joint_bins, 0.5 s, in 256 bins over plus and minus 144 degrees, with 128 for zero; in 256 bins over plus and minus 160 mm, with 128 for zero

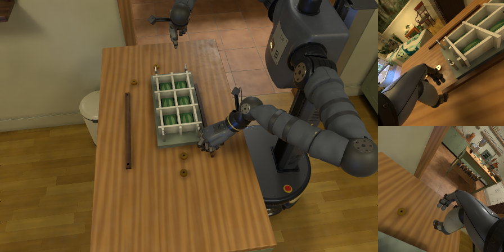R joints 120 21 -119 100 -80 103 -26, 500 -164 121, 0 0 -100, 7 -100 0, 34, tips 15 22 124, 24 71 126, 6 71 125, -10 40 66, -21 39 60. L joints 15 97 -24 143 53 -61 68, 392 326 46, 0 0 -100, -100 -9 0, 28, tips 15 -25 124, 24 -68 125, 6 -68 125, -10 -40 66, -21 -39 59. Torso joints 645. Base. Camera 512 916 930, -4 -61 -79, -100 7 0

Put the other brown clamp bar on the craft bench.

128 127 128 127 128 128 128 88 128 128 128 128 128 128 128 128 128 128 128 128 128 128 128 128 128 128 128 128 128 128 73 128 128 128 128 128 128 128 128 128 128 128 128 128 128 128 128 126 128 128
